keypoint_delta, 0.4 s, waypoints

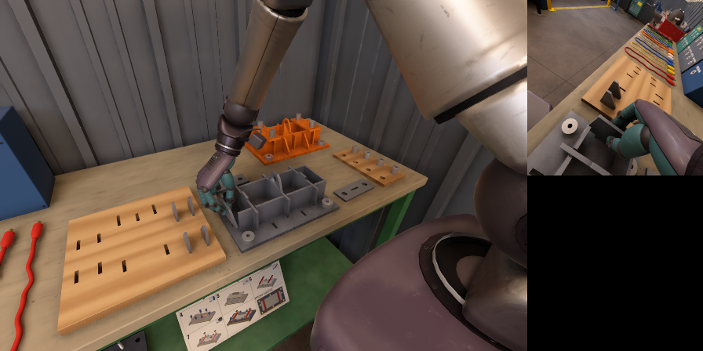R -92 395 442, 20 98 -2, -83 16 -54, 1, tips 15 38 124, 24 55 126, 6 54 126, -10 42 56, -22 41 51. Base. Camera 434, 0 56 83, 100 -1 0

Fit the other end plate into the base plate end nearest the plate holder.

R497503498496500497503499502t502513495i499494498m499492496r500500500l500500500 B500500500
